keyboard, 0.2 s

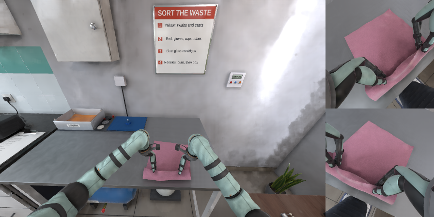R 86 558 323, -40 76 -51, 14 60 79, 0, tips 12 31 106, 15 42 105, 3 43 106. L -47 562 337, 19 76 -62, -14 -61 -78, 0, tips 12 -33 106, 19 -45 106, 3 -46 106. Base. Head 1 27. Camera 598, 0 50 87, 100 0 0

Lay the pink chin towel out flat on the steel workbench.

R> f3 w1 L> d1 f1 w4
